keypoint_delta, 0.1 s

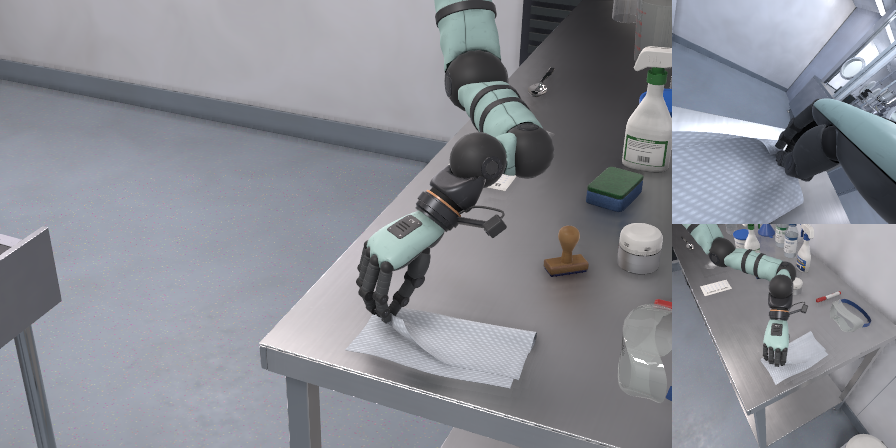R 56 816 1185, -16 98 -9, -84 -19 -51, 0, tips 15 46 121, 21 58 124, 5 57 124, -11 54 122, -30 56 109. Base. Camera 861, -1 50 87, 100 2 0

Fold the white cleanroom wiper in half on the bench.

R503499492500500499501500498t502508497i499493498m500498499r500501500l500501500
